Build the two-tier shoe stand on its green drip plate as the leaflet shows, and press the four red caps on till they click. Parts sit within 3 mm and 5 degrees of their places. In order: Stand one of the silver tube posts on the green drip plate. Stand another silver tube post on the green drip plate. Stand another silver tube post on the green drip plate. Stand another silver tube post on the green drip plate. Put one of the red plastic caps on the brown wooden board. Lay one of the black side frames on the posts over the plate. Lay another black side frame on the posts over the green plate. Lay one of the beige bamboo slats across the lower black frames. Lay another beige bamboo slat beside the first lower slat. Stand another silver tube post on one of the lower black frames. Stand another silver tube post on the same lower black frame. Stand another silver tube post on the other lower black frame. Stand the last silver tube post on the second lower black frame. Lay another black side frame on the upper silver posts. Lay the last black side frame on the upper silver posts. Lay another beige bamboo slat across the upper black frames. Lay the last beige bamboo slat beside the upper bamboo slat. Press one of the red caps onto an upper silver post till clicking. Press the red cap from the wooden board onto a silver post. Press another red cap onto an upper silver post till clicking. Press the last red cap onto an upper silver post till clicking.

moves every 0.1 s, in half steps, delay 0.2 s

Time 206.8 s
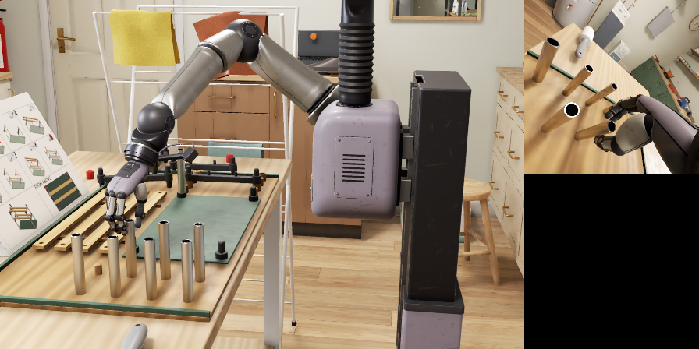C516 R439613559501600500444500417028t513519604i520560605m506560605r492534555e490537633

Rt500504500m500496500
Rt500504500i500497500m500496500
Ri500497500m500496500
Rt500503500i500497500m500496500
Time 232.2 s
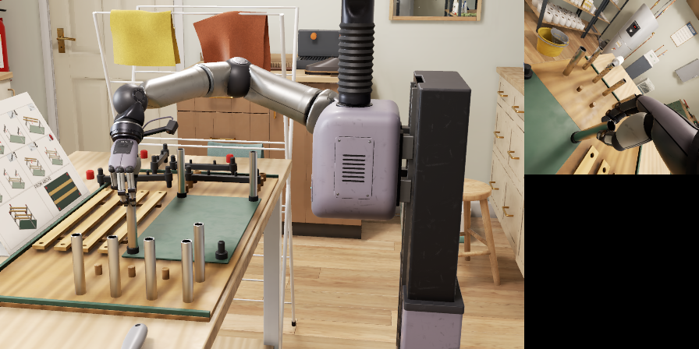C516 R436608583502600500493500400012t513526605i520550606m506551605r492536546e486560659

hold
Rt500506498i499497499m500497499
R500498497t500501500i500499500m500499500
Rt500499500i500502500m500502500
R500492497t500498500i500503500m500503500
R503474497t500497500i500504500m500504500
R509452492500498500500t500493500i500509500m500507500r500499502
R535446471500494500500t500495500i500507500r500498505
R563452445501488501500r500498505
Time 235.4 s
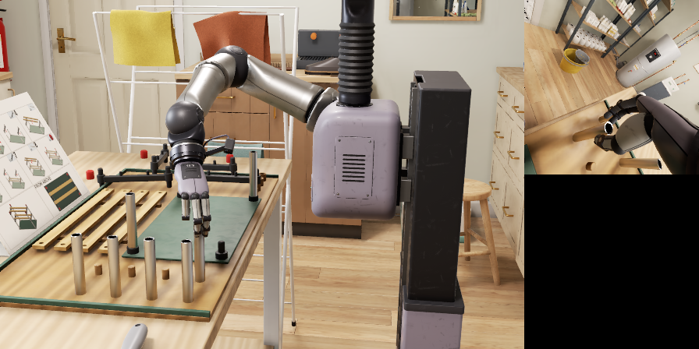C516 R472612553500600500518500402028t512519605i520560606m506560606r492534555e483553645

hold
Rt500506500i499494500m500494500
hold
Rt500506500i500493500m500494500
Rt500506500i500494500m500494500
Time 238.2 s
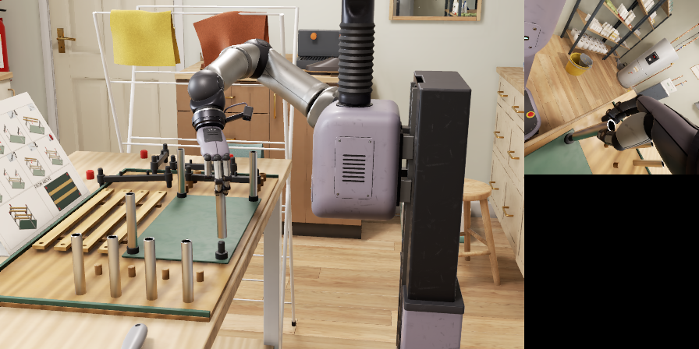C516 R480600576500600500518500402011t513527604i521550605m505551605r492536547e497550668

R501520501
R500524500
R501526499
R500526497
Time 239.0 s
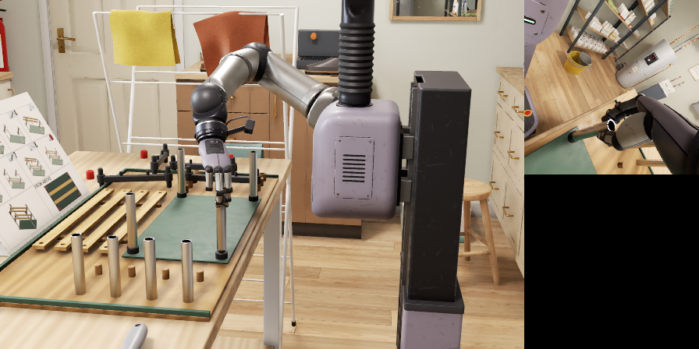C516 R480607576498600498518498402011t513527604i521550605m505551605r492536547e496552669

hold
hold
hold
hold
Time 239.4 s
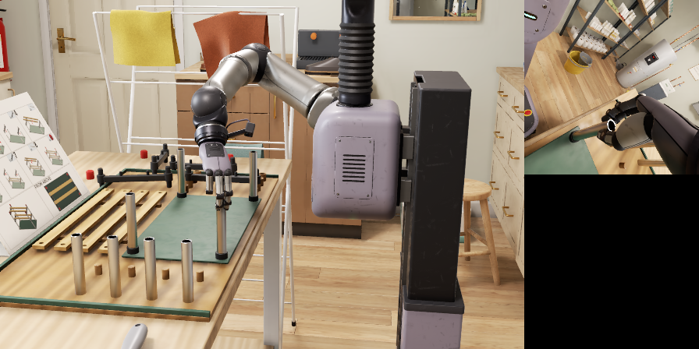C516 R480608576498600498518498402011t513527604i521550605m505551605r492536547e496553669

hold
R500500497
hold
R499502496t500511497i498493498m500495499
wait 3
R500500500t501509497i499495498m500496498
Rt500503499i500498499m500499499
R500498500t500499500i500501500m500501500
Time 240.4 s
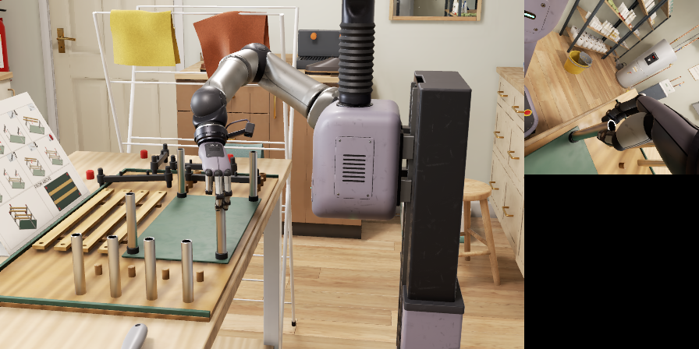C516 R480608576498600498518498402011t512527605i520550605m505551606r492536547e496553669

R501494499t500498500i500502500m500502500
R500472500t500497500i500504500m500503500
R498452510500504500500t500496500i500504500m500504500
R492442545500516500500t500492500i500509500m500509500r500499504
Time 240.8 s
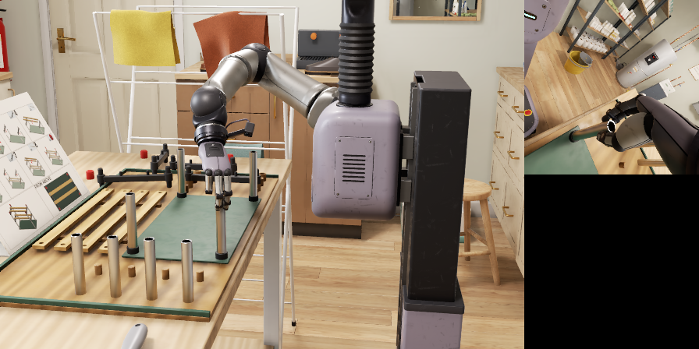C516 R480608576498600498518498402015t512524605i520552605m505553606r492536547e497552669

R486452583500530500500t501494500e573504571
R480474615500542500500r500499505e595522589
R480496629499548499500m500501500r500499504
R478512633499550499500r500499504
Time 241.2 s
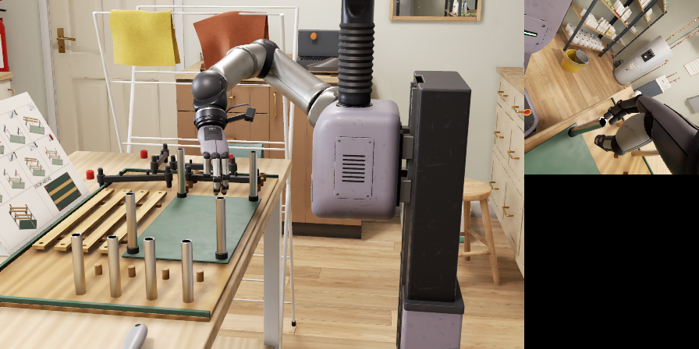C516 R478599585498600498508498400031t512518605i520560605m505561606r492535551e507552679

R478516633500548500500
R478516633501548499500
R480516632501548499500
R482516632501548499500
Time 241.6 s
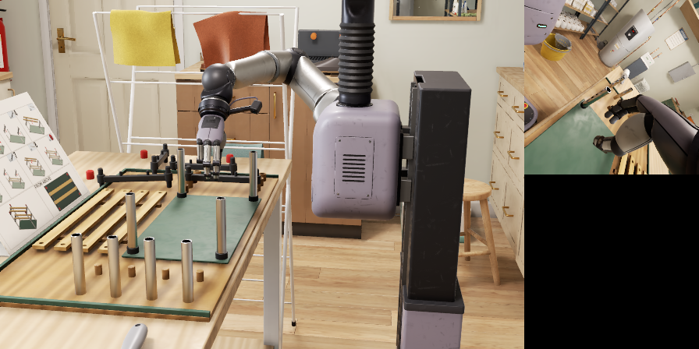C516 R475600605498600497483497402032t513517605i520561605m505562605r492533555e521558689

R485516630501550499500
R493514628501550499500
R496514626501550499500
R500514625503548500500
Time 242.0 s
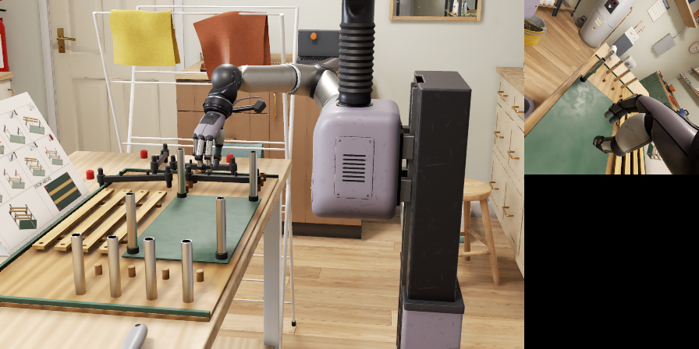C516 R472603628498600498456497410032t513517605i520561605m505562605r492533555e539569696

R500514625501548499500
R503514625501548499500
R503514625501550499500e560544489
R504514623501550499500
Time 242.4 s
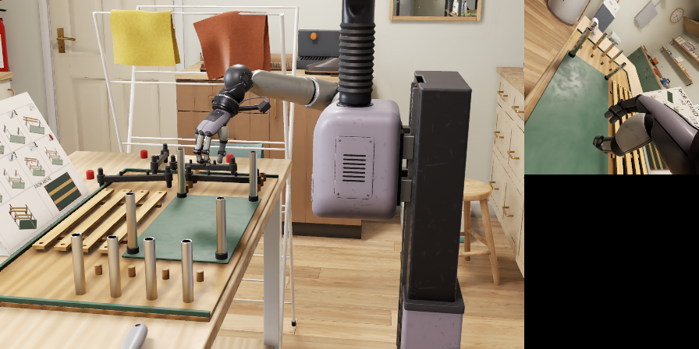C516 R472606649497600498432497426032t513517605i520561605m505562605r492533555e553581697

R504514623501550499500
R504514623501550499500
R503514625501548499500
R503514625501548499500
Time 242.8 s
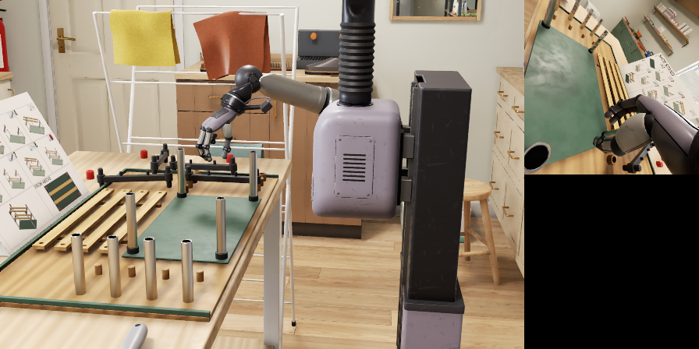C516 R473608670498600499414497449032t513517605i520561605m505562605r492533555e562588695

R503514625503548500500
R504514623503550500500
R504514623500550500500
R503514622500550500500
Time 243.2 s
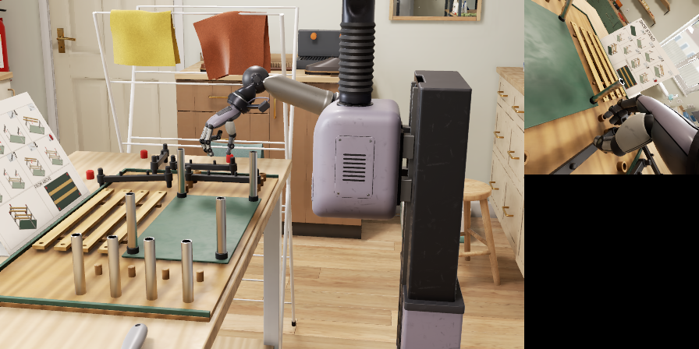C516 R473611692498600499403498475032t513517605i520561605m505562605r492533555e566591693

R503514622501550499500
R503514622501548499500
R503516622501548499500
R504518623501548499500
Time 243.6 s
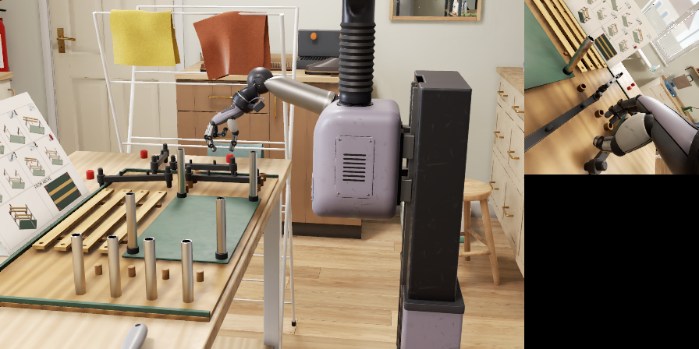C516 R474613713498600499400498504032t513517605i520561605m505562605r492533555e566591693

R501518623501550499500
R501520623503550500500
R501522623503550500500
R503524622503550500500
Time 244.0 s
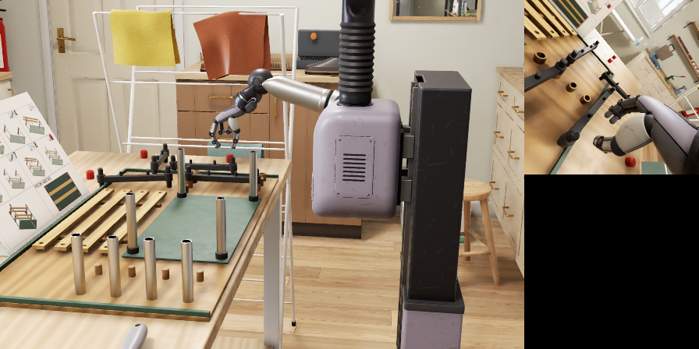C516 R475617737499600499406500535032t513517605i520561605m505562605r492533555e561586695

R504524623500548500500
R503526622500548500500
R502526618501546499500
R500530592503538500500
